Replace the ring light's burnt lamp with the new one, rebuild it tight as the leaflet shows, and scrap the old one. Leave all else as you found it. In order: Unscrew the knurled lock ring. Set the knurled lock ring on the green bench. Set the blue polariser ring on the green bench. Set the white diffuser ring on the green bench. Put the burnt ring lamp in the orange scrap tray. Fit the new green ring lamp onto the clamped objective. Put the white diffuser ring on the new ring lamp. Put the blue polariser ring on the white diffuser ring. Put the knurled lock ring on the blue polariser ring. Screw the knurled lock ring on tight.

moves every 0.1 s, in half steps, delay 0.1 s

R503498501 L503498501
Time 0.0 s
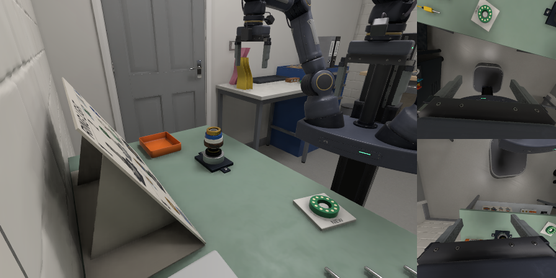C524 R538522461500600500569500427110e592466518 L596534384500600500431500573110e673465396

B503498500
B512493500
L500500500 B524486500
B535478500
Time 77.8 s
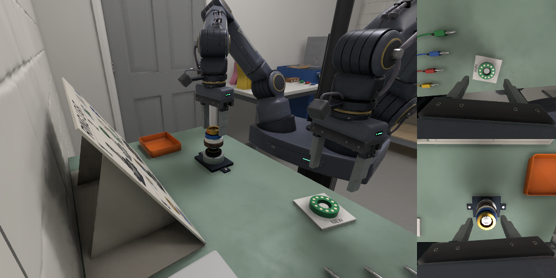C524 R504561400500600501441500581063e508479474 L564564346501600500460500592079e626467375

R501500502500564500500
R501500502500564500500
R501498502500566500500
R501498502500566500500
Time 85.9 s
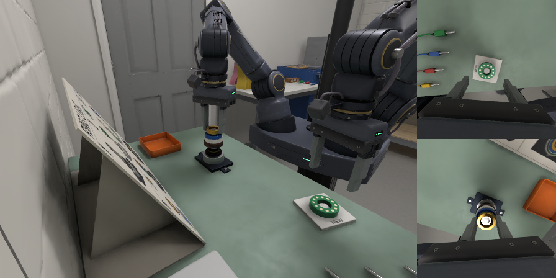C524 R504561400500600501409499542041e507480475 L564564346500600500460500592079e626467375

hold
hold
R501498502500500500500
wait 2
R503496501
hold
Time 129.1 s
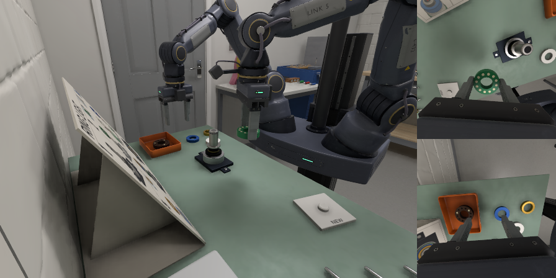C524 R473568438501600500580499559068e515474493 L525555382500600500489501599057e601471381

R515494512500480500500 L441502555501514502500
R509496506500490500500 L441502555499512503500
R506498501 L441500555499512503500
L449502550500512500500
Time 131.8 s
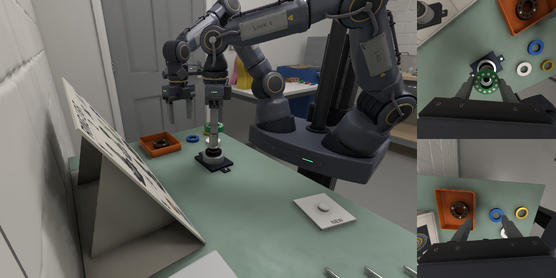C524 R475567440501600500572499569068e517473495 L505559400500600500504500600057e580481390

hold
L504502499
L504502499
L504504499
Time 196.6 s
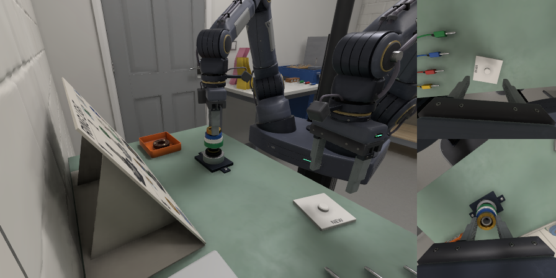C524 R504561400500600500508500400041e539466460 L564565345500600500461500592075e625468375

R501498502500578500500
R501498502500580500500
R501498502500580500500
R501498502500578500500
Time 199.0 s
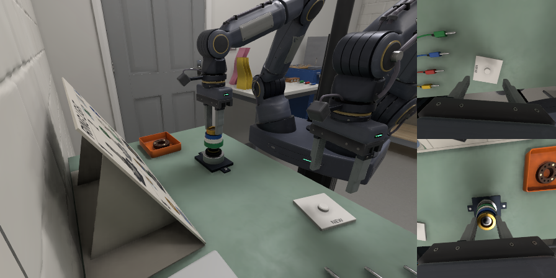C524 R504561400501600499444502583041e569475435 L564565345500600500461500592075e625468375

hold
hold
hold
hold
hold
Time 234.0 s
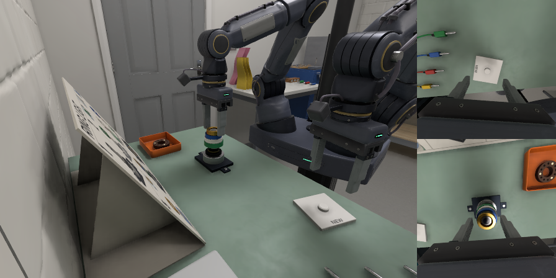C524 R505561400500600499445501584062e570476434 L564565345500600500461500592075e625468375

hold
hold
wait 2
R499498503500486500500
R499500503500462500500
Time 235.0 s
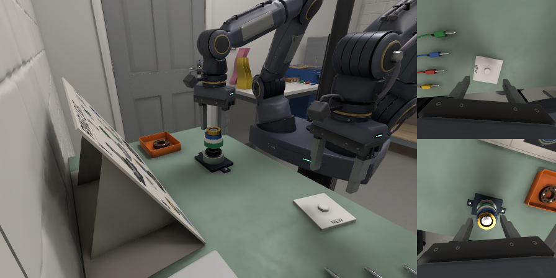C524 R505561400500600500414500551062e567474437 L564565345500600500461500592075e625468375

R499500503500434500500
R501498502498434501500
R501498502498436501500
R499498503500436500500
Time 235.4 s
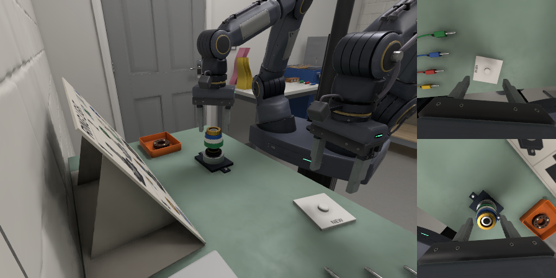C524 R505561400500600500400500506062e562470442 L564565345500600500461500592075e625468375

R499500503500436500500
R501500502500434500500
R501498502500434500500
R501498502500434500500
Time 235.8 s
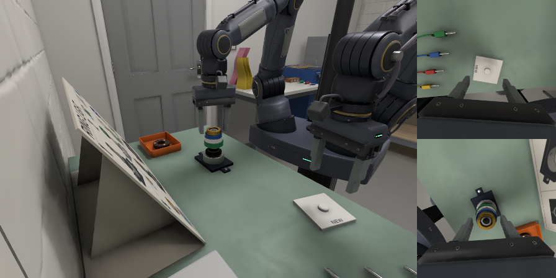C524 R504561400500600500406500466062e559469445 L564565345500600500461500592075e625468375

R499498503499436498500
R501500502499436498500
R501498502498434501500
R501498502498434501500
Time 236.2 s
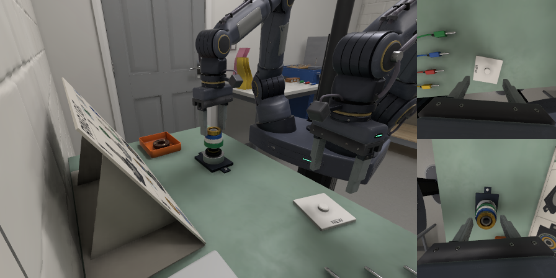C524 R504561400501600500431500428062e554467449 L564565345500600500461500592075e625468375

R502498503500434500500
R501500502500436500500
R503498501500434500500
R502498503500434500500
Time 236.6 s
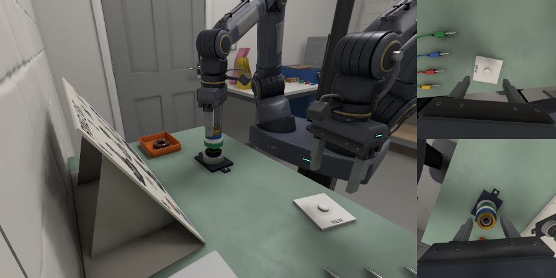C524 R504561400500600500471500404062e549466453 L564565345500600500461500592075e625468375

R502498503500434500500
R502500503500436500500
R501500502500436500500
R501498502498436501500
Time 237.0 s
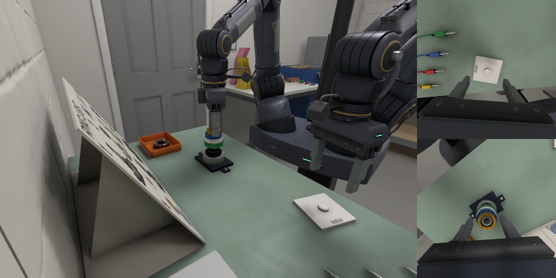C524 R505561400500600500517500401062e545466456 L564565345500600500461500592075e625468375

R500498500498434501500
R501498502500448500500
R499498503500474500500
R501498502
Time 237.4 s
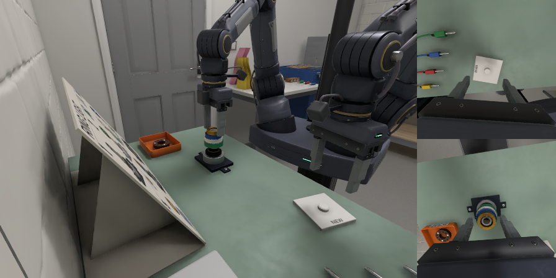C524 R504561400500600500554500416062e542466459 L564565345500600500461500592075e625468375

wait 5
R501500502500500500495
hold
hold
R501498502
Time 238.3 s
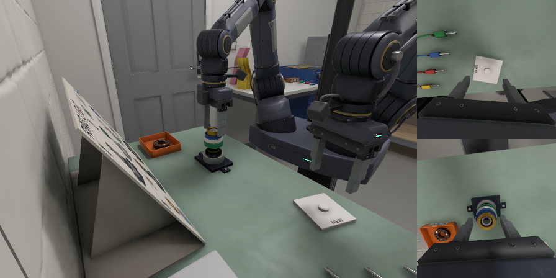C524 R504561400500600500555500416062e542466459 L564565345500600500461500592075e625468375

R501498502500500500495
R501498502500500500495
R501498502500500500495
R501498502500500500495
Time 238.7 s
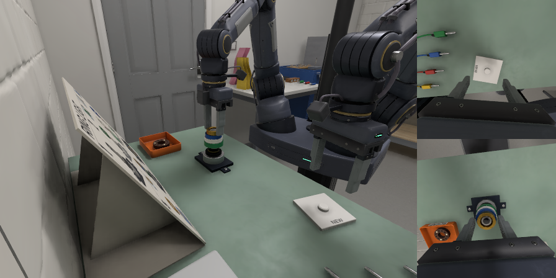C524 R504561400500600500555500416050e542466459 L564565345500600500461500592075e625468375

R501498502500500500495
R501500502500500500495
R501500502500500500495
R501500502500500500495
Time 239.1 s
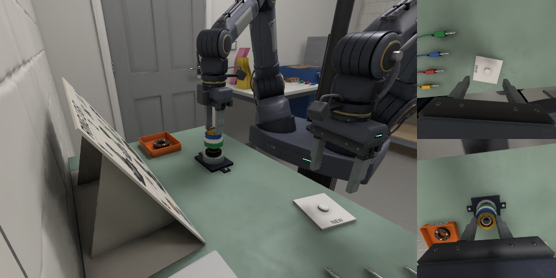C524 R504561400500600500555500416042e542466458 L564565345500600500461500592075e625468375

hold
R501498502500500500495
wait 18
R501500502500518500500
R501500502500550500500
R501500502500574500500
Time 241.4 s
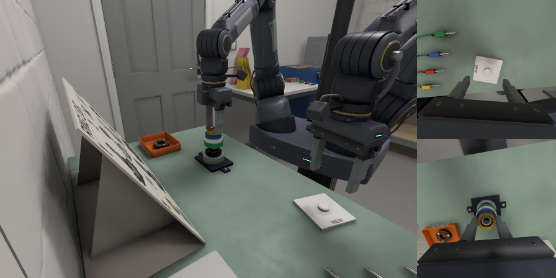C524 R504561400500600500542500409041e543466458 L564565345500600500461500592075e625468375

R501500502500584500500
R501498502500584500500
R501498502500584500500
R501498502500584500500
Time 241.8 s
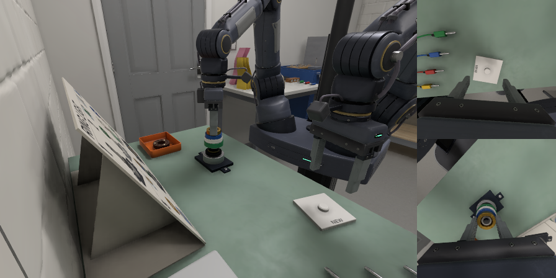C524 R504561400501600500484500401041e547466455 L564565345500600500461500592075e625468375

R501498502500584500500
R501500502500586500500
R501500502500586500500
R501500502500586500500
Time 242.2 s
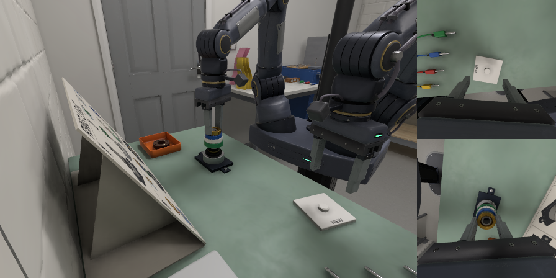C524 R504561400500600499431500428041e552467451 L564565345500600500461500592075e625468375

R502498503500584500500
R502498503502586499500
R502498503502586499500
R502500503500586500500
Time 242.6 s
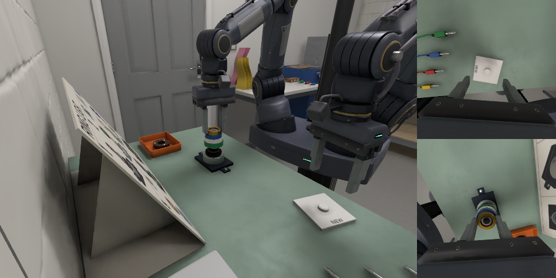C524 R504561400501600500404501471042e556468448 L564565345500600500461500592075e625468375

R501500502500586500500
R502500503502586499500
R501500502502588499500
R501498502498468501500
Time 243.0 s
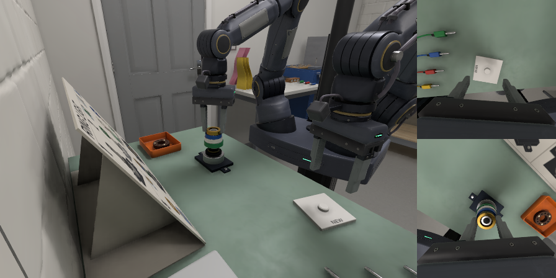C524 R504561400500600500405500530042e562470443 L564565345500600500461500592075e625468375

hold
hold
hold
hold
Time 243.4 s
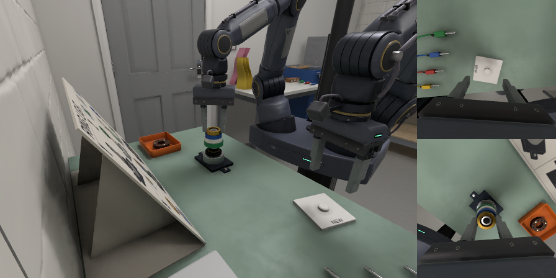C524 R504561400500600499401500510041e561469444 L564565345500600500461500592075e625468375

R501498502500500500522
hold
hold
hold
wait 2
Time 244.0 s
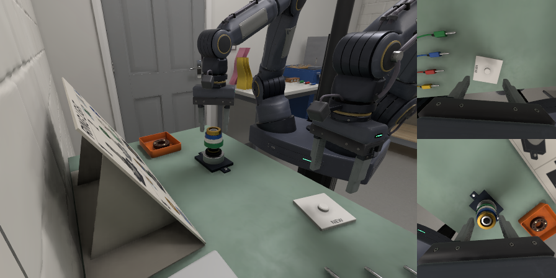C524 R505561400500600499401500510063e560469444 L564565345500600500461500592075e625468375

hold
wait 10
R501500502500486500500
R501500502500462500500
R501498502498442501500
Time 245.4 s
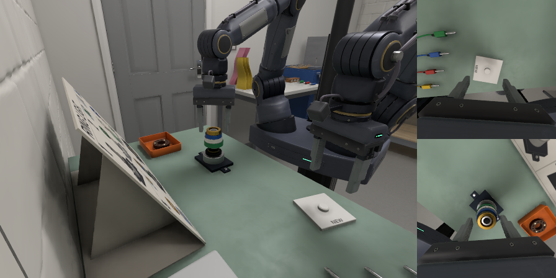C524 R505561400500600499400500504063e560469445 L564565345500600500461500592075e625468375

R501498502498434501500
R499498503500436500500
R499500503500434500500
R499498503500448500500
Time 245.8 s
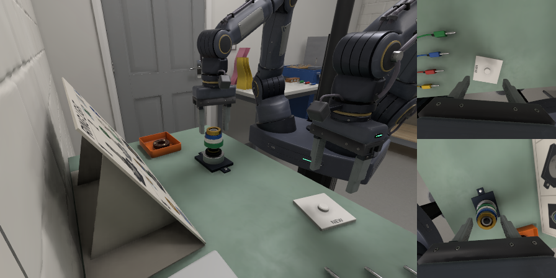C524 R504561400500600499408500460063e556467449 L564565345500600500461500592075e625468375

R501498502
R501498502500492500500
hold
hold
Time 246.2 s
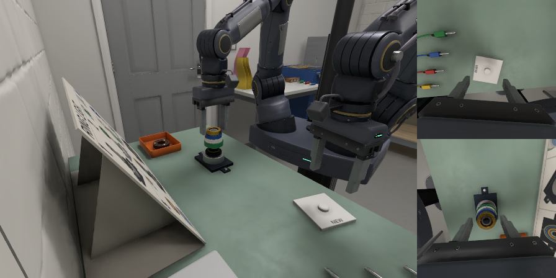C524 R504561400500600499417500444063e553467450 L564565345500600500461500592075e625468375

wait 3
R501498502500502500460
R501498502500502500460
R501498502500500500460
R501500502
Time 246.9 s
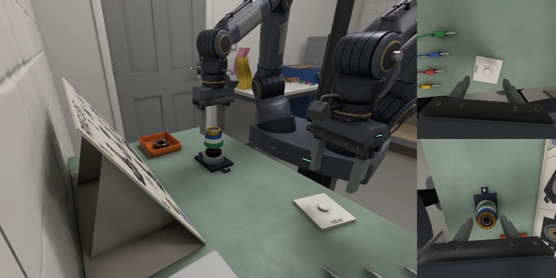C524 R504561400500600499417500444059e553467450 L564565345500600500461500592075e625468375

R501500502500500500460
R501500502500500500490
R501500502500500500490
R501500502498500501490
hold
hold
R501498502500500500500
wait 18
R501498502500506500500
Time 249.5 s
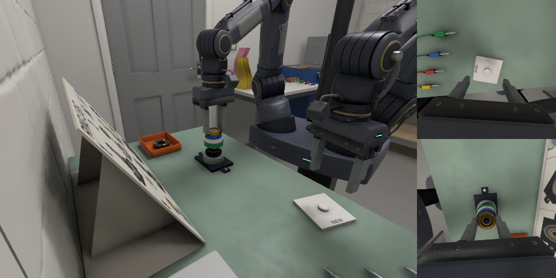C524 R504561400500600499417500444041e553467450 L564565345500600500461500592075e625468375

R501498502500514500500
R501498502500522500500
R501498502500524500500
R501498502500526500500
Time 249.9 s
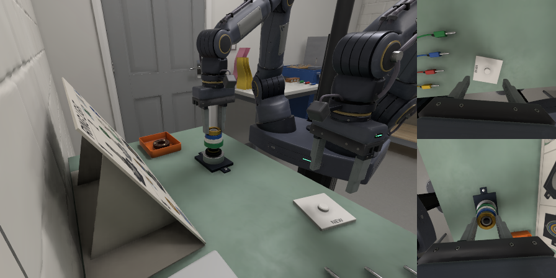C524 R504561400500600499412500453041e554467450 L564565345500600500461500592075e625468375

R501498502500526500500
R501498502500522500500
R499498503500516500500
R499498503500514500500
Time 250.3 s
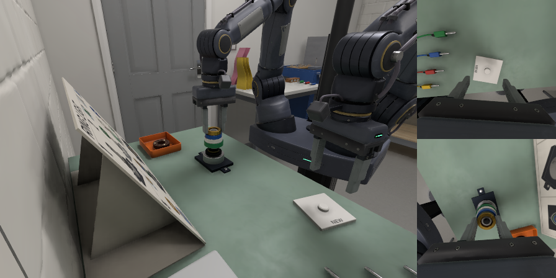C524 R505561400500600499407500464041e555467449 L564565345500600500461500592075e625468375

R499498503500512500500
R501498502500512500500
R501498502500512500500
R501500502500512500500
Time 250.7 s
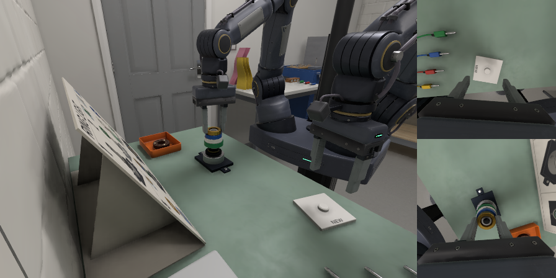C524 R504561400500600500404500471041e556468448 L564565345500600500461500592075e625468375

R499500503498510501500
R499500503498510501500
R501498502500498500500
hold
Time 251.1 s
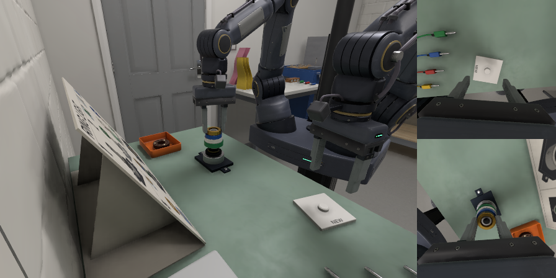C524 R504561400500600499403500475041e556468448 L564565345500600500461500592075e625468375

hold
hold
hold
R501498502500496500522
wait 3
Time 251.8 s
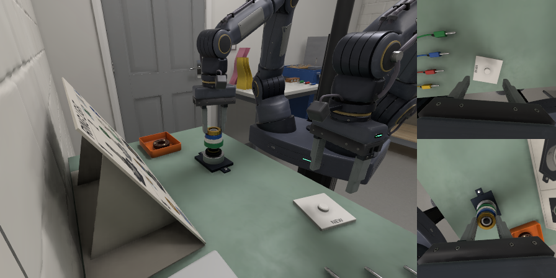C524 R504561400500600500404500473051e556468448 L564565345500600500461500592075e625468375

hold
hold
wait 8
R501492502500500500540
R502482503500500500540
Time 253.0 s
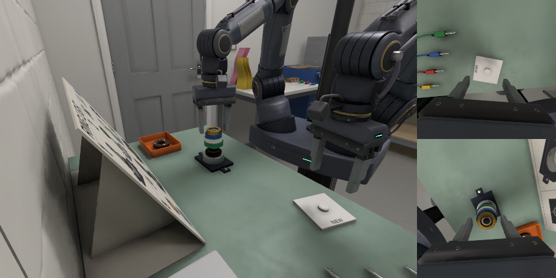C524 R504561400500600500404500472063e556468448 L564565345500600500461500592075e625468375

R502470503501500502540
R501462504501500502540
R499456510500500500536
R497454521
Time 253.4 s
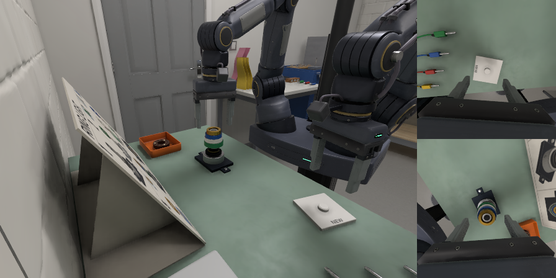C524 R505556400499600500404500472089e557467450 L564565345500600500461500592075e625468375

R496456541
R495458555
R495460563
R495458563
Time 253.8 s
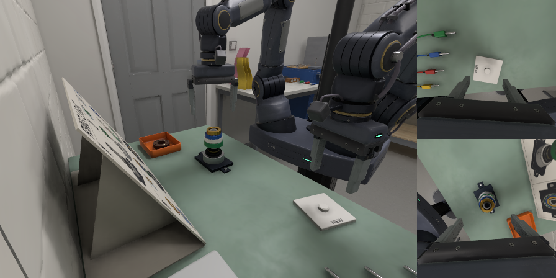C524 R504547407500600500404500473110e557463459 L564565345500600500461500592075e625468375

R496458564
R498458563
R497458562
R495460558
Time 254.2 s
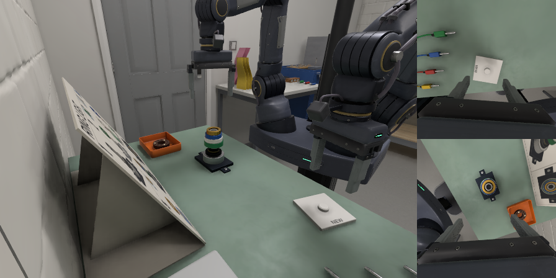C524 R503538421500600499404500473110e557459476 L564565345500600500461500592075e625468375

R496468548
R498478534
R500488519
hold
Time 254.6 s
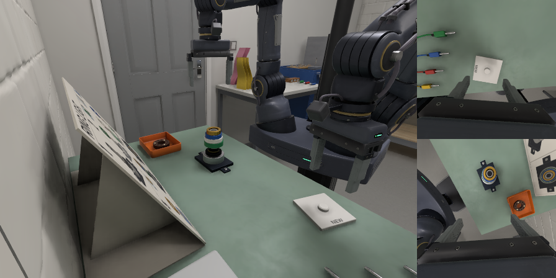C524 R502532429500600500404500473110e555459486 L564565345500600500461500592075e625468375

hold
hold
hold
hold
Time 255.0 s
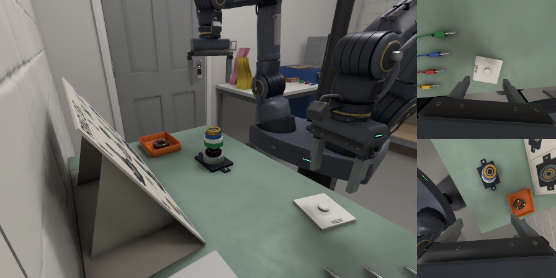C524 R502532430500600500404500473110e555459486 L564565345500600500461500592075e625468375

hold
hold
hold
hold
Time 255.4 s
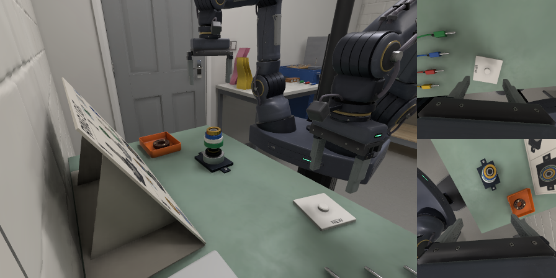C524 R502532430500600500404500473110e555459486 L564565345500600500461500592075e625468375

hold
hold
hold
hold
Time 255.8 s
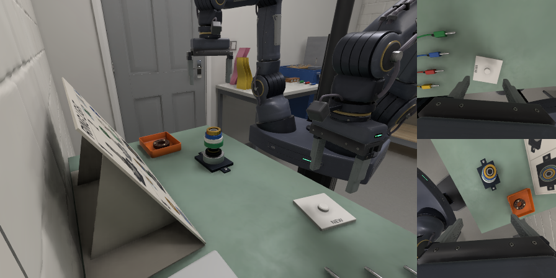C524 R502532430500600500404500473110e555459486 L564565345500600500461500592075e625468375

done
